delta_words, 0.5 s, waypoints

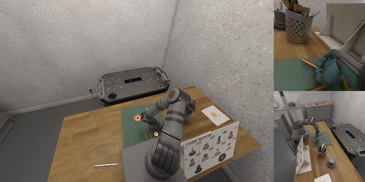R 208 790 367, 27 90 34, 83 -4 -55, 0, tips 15 30 90, 16 46 92, 5 36 54. Base. Camera 818, 0 71 71, 100 0 0

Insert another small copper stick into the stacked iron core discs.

R up 16 tipright 1t501504497i501495498m500501499 B500500500
